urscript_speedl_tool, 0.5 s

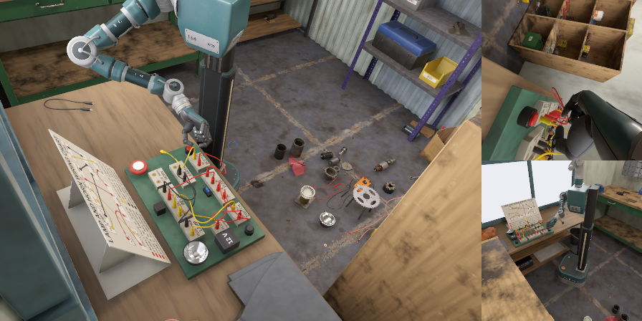R -34 924 874, -3 47 -88, 100 0 -4, 9, tips 18 30 107, 18 64 108, 6 43 74, -10 41 66, -21 39 60. Base. Camera 1791, 10 74 67, 99 -14 0

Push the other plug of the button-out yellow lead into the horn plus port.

speedl(in_tool([-0.018, -0.030, -0.037, -0.27, 0.55, -0.25]), a=5)
rq_move(232)
set_thumb([0.000, 0.000, 0.000])
set_index([0.000, 0.000, 0.000])
set_middle([0.000, 0.000, 0.000])
set_ring([0.000, 0.000, 0.000])
set_little([0.000, 0.000, 0.000])
set_base([0.000, 0.000, 0.000])
